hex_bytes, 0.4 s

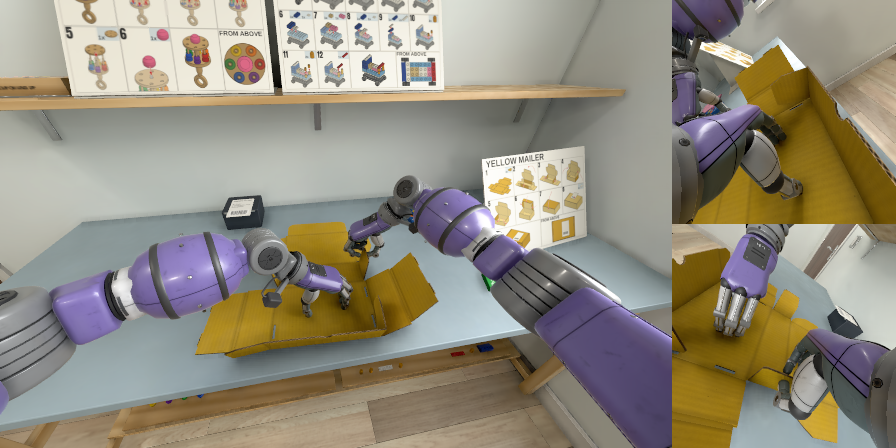R 72 435 452, 0 100 0, -100 0 9, 2, tips 17 33 106, 19 58 106, 6 44 73, -10 40 64. L -22 462 314, 1 100 1, -96 1 -29, 68, tips 15 -5 124, 20 -87 125, 4 -88 125, -12 -89 122. Base. Head -6 35. Camera 479, 0 58 82, 100 0 0

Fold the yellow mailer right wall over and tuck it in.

82E7FC7DA8037C47FEFFF8128A27AB8187727BF8028127E87FF8017D58008008008008008004F7800800800800800800800800800800800800800800800800800
